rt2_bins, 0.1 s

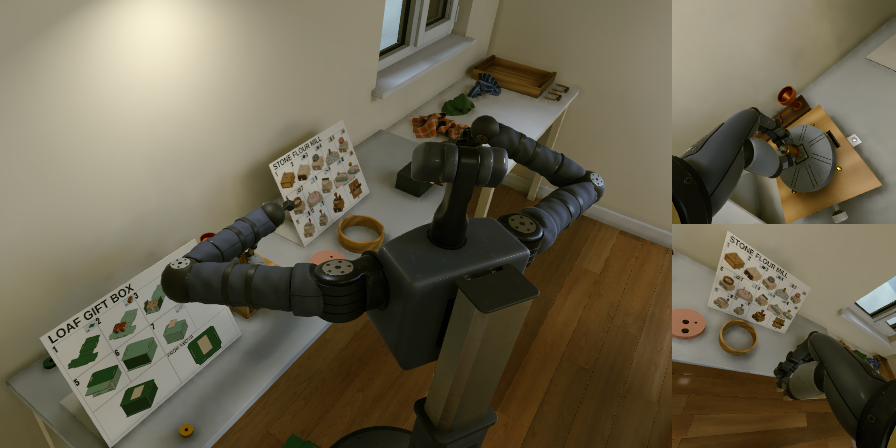R 456 -285 1137, 0 0 -100, 99 17 0, 0, tips 13 39 123, 21 48 125, 4 49 125, -12 51 122, -27 53 110. L 530 290 944, -1 5 -100, -87 -50 -2, 10, tips 16 -33 124, 23 -59 125, 6 -58 126, -10 -43 56, -22 -42 51. Base. Camera -595 595 1954, 70 -37 -61, -42 -91 7

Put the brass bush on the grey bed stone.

0 128 128 128 128 128 128 255 128 128 128 128 128 128 128 128 128 128 128 128 128 128 128 128 128 122 128 128 128 255 128 128 128 128 128 128 128 128 128 128 128 128 128 128 128 128 128 128
